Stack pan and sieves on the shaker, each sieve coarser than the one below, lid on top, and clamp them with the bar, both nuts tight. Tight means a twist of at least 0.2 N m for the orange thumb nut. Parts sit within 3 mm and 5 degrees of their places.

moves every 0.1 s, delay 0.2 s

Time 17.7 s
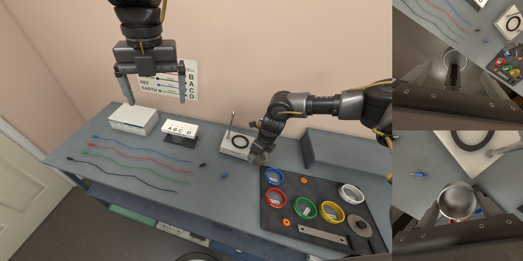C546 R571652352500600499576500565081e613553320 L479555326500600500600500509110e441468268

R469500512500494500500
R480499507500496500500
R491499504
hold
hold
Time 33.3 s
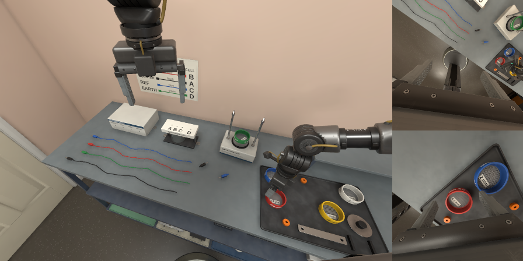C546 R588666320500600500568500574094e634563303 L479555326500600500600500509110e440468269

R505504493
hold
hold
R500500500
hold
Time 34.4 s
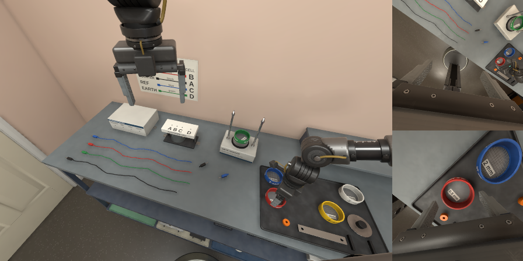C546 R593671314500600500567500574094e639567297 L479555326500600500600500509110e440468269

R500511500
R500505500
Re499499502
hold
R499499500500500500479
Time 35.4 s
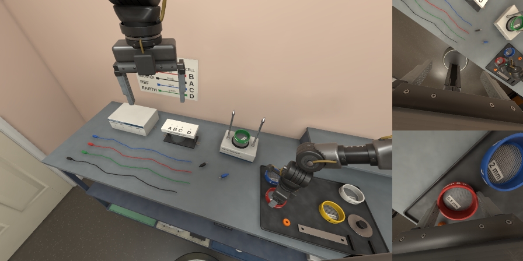C546 R592679315500600500568500574081e637571299 L479555326500600500600500509110e441468268

R500496499
R500490500
R497479504
R493467508
R484462518
R475464529e481480524
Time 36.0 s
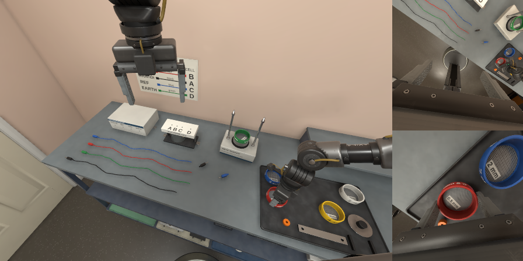C546 R592676315500600500568500574081e638569298 L479555326500600500600500509110e440468268

R468468537e471480532
R465469540e468480532
R465470540e466482530
R465470539e465482528
R466470539
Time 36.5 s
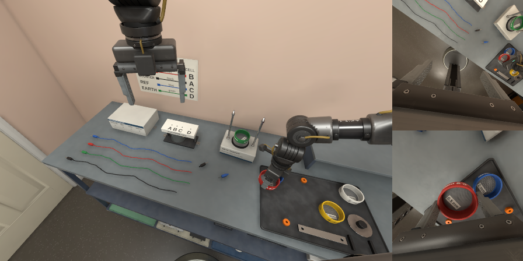C546 R580659329500600500568500574081e629559309 L479555326500600500600500509110e441468268

R466470539
R467471540
R468473542e459479520
R475479546e457477518
R486488548e463484514
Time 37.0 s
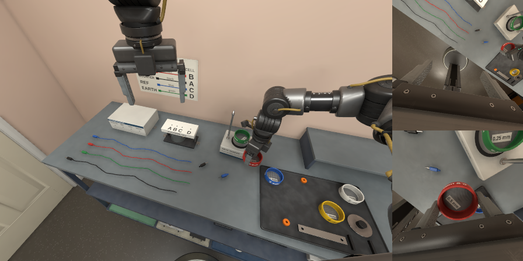C546 R565645347500600500568500574081e611551321 L479555326500600500600500509110e440468268

R499498549
R509507548
R516513545
R518515543
R516513536
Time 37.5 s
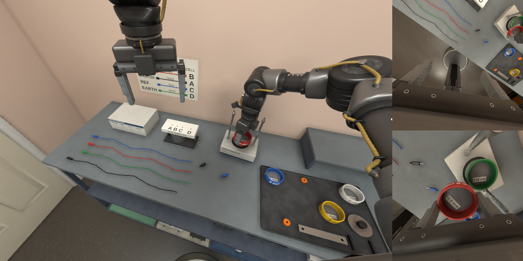C546 R558639370500600499567500574081e593546328 L479555326500600500600500509110e441468268

R511510525
R506506514
R503502506
R502501501
hold
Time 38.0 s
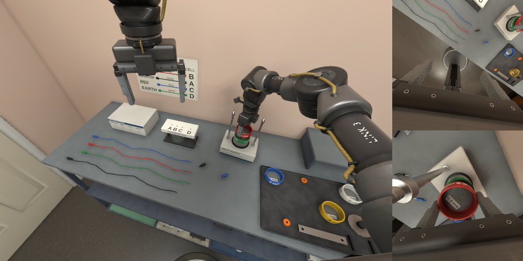C546 R564644387500600500567500574081e580553331 L479555326500600500600500509110e441468268

hold
hold
hold
hold
hold
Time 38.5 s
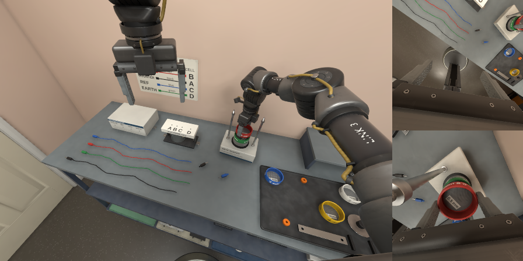C546 R564645388500600500567500574081e579554331 L479555326500600500600500509110e440468268

R500500499
hold
hold
hold
R499503500
R499507500
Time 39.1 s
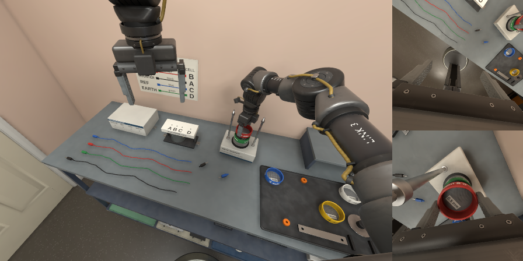C546 R564645388500600500567500574081e579554331 L479555326500600500600500509110e440468268

R499510500
R500509501
R500508501
R500507500
hold
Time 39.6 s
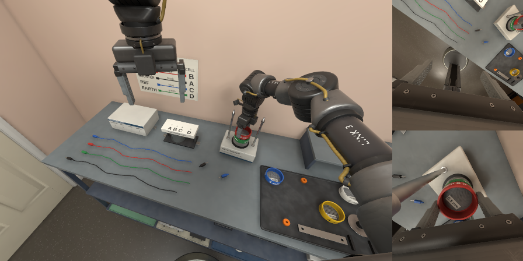C546 R564649388500600500567500574081e578556331 L479555326500600500600500509110e441468268

hold
R500500500
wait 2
R500500500500500500513
R500499500
R500494500
R500487499
R497479492
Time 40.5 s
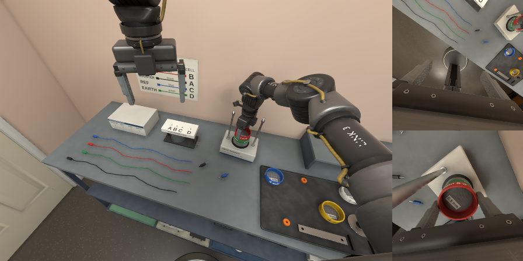C546 R564650388500600500567500574081e577558331 L479555326500600500600500509110e441468268

R493474482
R486474466
R482477452
R487482444e540483488
R498486444499502500500e538479486
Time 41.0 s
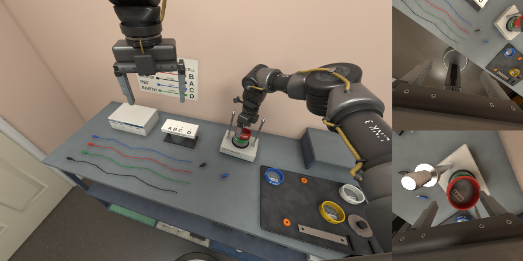C546 R561640381501600500568499574094e587549330 L479555326500600500600500509110e441468268

R519497451499504500500e541484483
R540507460499505501500
R556514470499506501500
R563517476499506501500
R564519479499506500500
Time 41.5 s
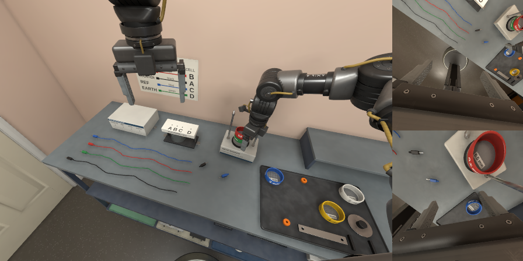C546 R565636357501600501570499571094e609542322 L479555326500600500600500509110e441468269

R564519478499506500500
R562518478499506500500
R563517478500506500500
R564518479500506499500
R565518479500506499500
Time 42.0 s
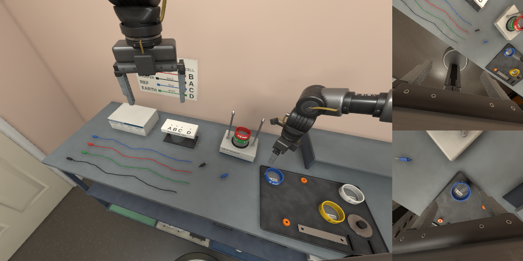C546 R596645346500600500577500563094e632548306 L479555326500600500600500509110e440468268

R564518479500506500500
R563518479500506500500e523505466
R563517480500506500500
R563517480500505500500
R563517479500506500500
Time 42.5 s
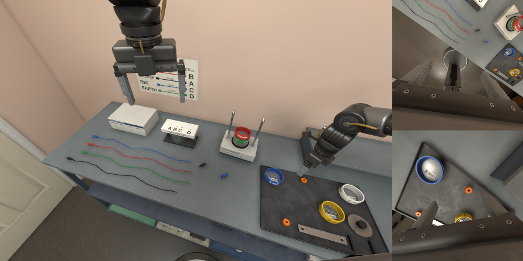C546 R628654336500600500583500555094e647553288 L479555326500600500600500509110e440468268

R564518479501506499500
R564518480501506499500
R562517480500506499500
R555515482500505500500
R546512485500504500500
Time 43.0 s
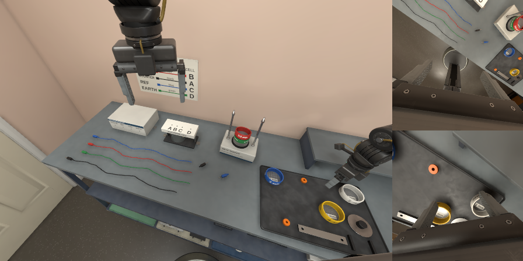C546 R659663326500600500588500547094e653557276 L479555326500600500600500509110e440468268

R533509489500503499500
R521505493
R509502497
R503501499
hold
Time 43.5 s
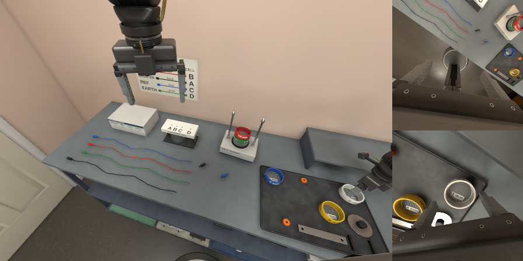C546 R680669319500600500591500541094e653562276 L479555326500600500600500509110e440468268

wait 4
R500499500
hold
hold
hold
R499504500
